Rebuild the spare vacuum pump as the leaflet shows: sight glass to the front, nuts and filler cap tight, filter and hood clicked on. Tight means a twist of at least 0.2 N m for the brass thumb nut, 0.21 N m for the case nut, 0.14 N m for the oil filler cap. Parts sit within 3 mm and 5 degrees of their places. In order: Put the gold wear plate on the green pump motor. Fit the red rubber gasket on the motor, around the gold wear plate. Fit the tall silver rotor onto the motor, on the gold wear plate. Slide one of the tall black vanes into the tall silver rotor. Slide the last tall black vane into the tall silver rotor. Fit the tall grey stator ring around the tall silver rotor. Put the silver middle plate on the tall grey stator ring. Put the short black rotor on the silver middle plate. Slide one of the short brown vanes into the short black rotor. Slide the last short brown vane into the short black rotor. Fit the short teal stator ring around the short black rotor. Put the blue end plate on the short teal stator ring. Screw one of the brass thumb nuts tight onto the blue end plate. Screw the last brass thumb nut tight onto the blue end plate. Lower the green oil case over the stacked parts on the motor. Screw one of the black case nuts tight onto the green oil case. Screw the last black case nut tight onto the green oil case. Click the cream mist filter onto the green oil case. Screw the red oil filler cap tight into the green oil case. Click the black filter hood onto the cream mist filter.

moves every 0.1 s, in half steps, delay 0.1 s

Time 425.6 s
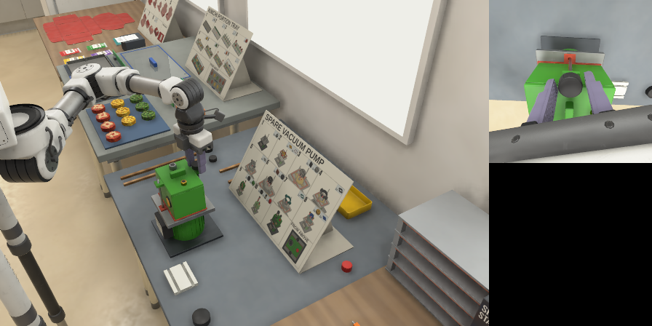C537 R461686489500600500577500436038e384640535

R500500500500394500500
R500500500500392500500
R500500500500392500500e497490500
R500500500499394498500
R500500500499394498500
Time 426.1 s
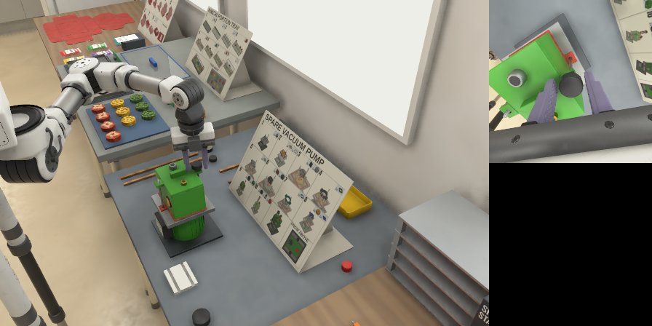C537 R461686488500600500595500530038e384635535

R500500500500394500500
R500500500500394500500
R500500500499394498500
R498500501497394500500e494486499
R498498501498394501500
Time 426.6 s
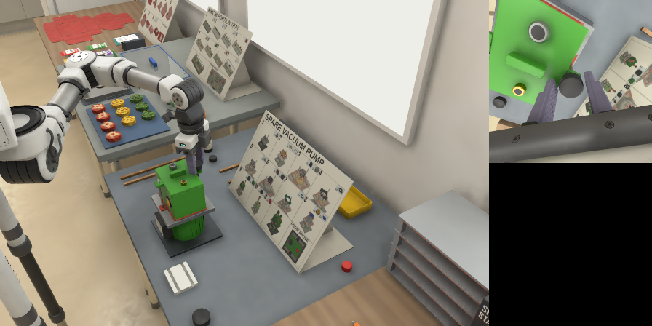C537 R461686488501600500527500596038e383630534

R500500500500394500500
R502500499500394500500
R500500500500394500500
R500500500500394500500e498480497
R500500500500394500500
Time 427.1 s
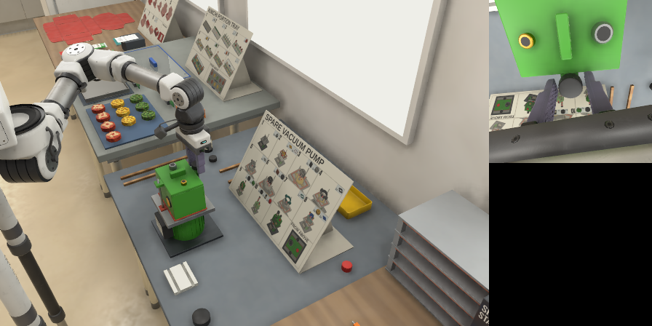C537 R461686489500600500434500575038e382624533

R500500500500394500500
R500500500500392500500
R500500500500392500500
R500498500499394498500
R500498500499402498500e497478492
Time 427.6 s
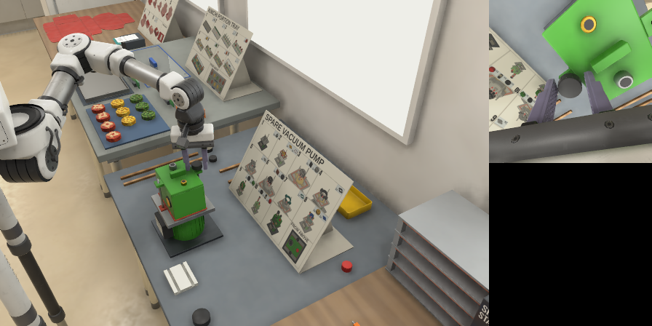C537 R461686489500600500401500484038e382617531

R498500501498438501500
hold
hold
hold
R502500499500500500462
hold
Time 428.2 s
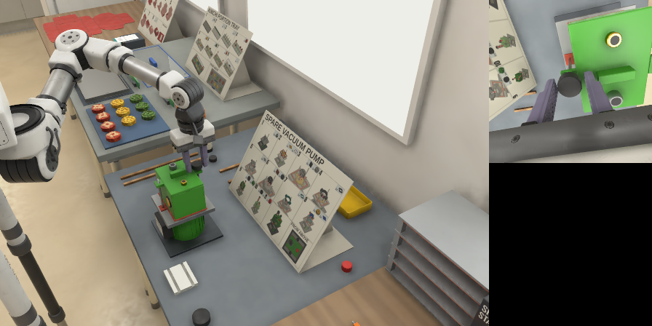C537 R461686489500600500414500450038e381614531

R500500500
hold
hold
hold
hold
hold
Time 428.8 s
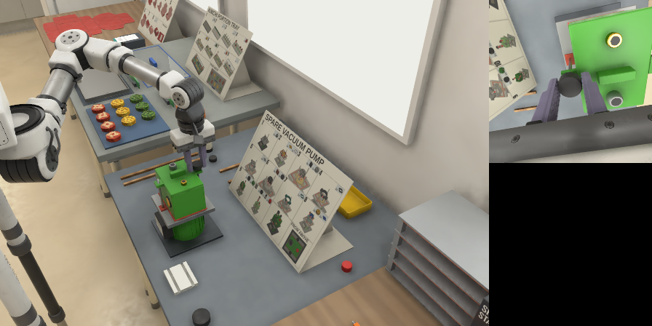C537 R461686489500600500414500449029e382614530

hold
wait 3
R499500498500542500500
R499500498502582499500
R499500498502598499500
R499500498500600500500
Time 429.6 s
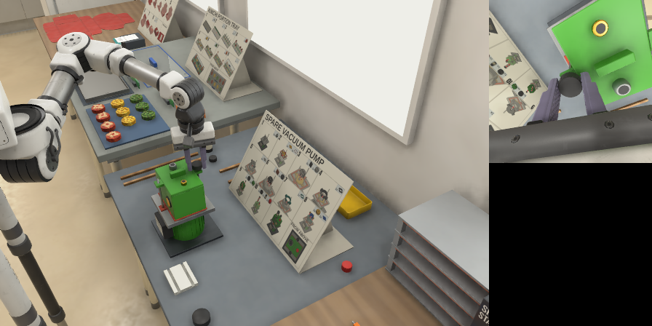C537 R461686489500600500401500486029e382616531

R499500498500600500500
R499500498500600500500e501532509
R499500498500602500500
R497500500500602500500
R497500500500600500500
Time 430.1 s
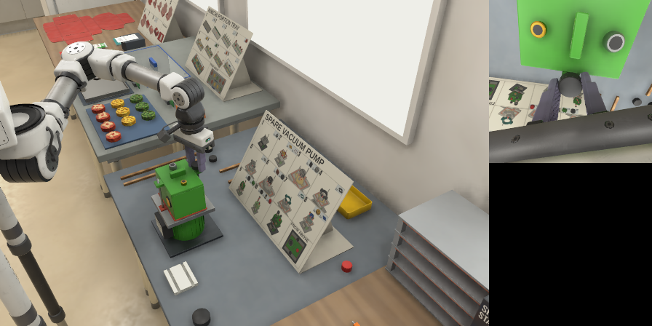C537 R461686489500600500430500571029e382623533

R499500498500600500500
R499500498500600500500
R499500498500600500500
R499500498502600499500
R499500498502602499500e502526503
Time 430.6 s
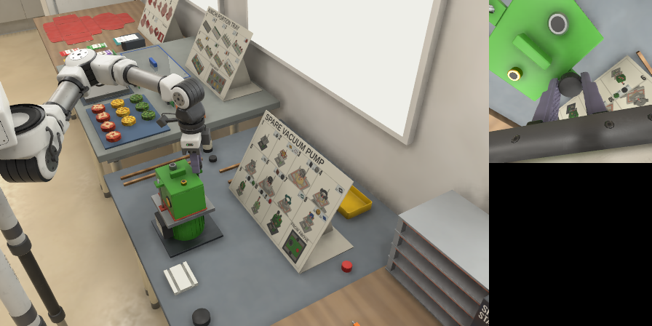C537 R461686489500600500514500599029e383628534

R497500500500602500500
R498500501500600500500
R498500501500600500500
R498500501500600500500
R498500501502600499500
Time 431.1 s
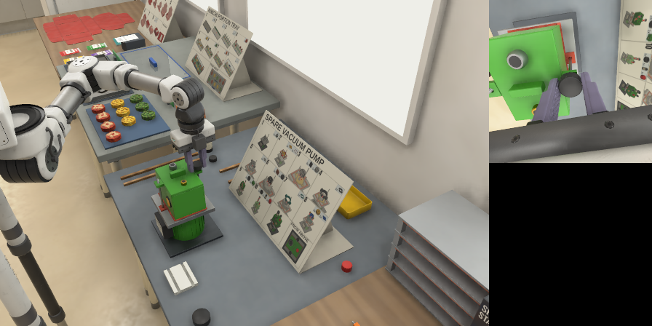C537 R461686489500600499588500547029e383634535

R498500501502600499500
R498500501502598499500
R500500500502598499500
R500500500502600499500e504520502
R500500500502600499500
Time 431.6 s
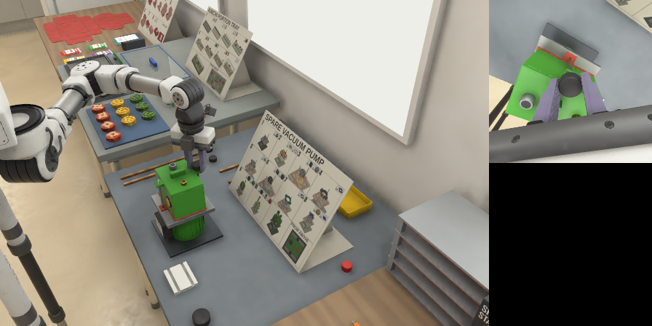C537 R461686489500600500590500457029e384638535

R498500501500600500500
R498500501500600500500
R500500500500598500500
R500500500500598500500
R500500500502600499500
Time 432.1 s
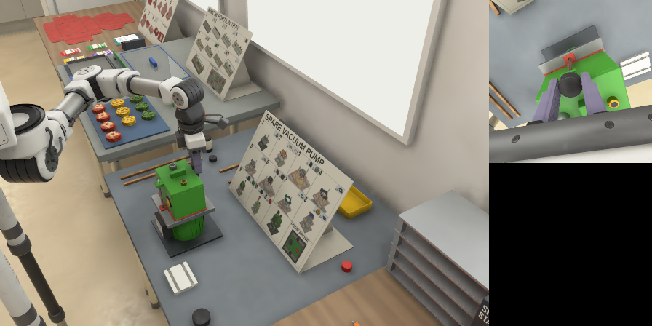C537 R461686489500600500520500402029e384642535

R500498500502592499500
R500498500500558500500
hold
R500498500500504500500
hold
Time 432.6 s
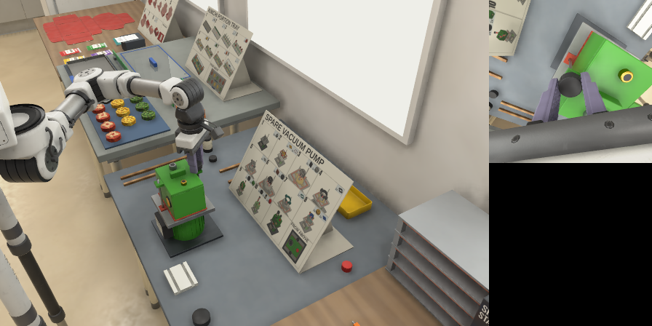C537 R461686489500600500466500406029e385643535

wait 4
R499496498
hold
hold
R499496498500500500514
R499496498500500500509
hold
hold
R500498500
hold
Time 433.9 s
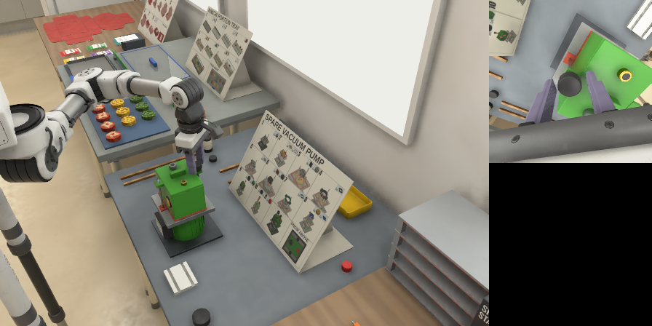C537 R461686488500600500466500406043e385643535

hold
hold
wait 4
R500502500
hold
hold
